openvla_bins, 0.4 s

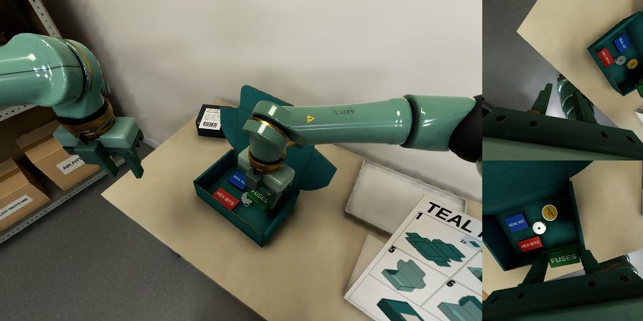R 49 81 527, 0 65 76, 73 52 -44, 55. L -227 20 437, -1 62 78, 100 3 -1, 40. Base. Head 0 50. Camera 611, 0 -64 -77

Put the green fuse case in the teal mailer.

116 163 177 128 117 115 114 128 128 128 128 128 128 93 128 128 128 128 128
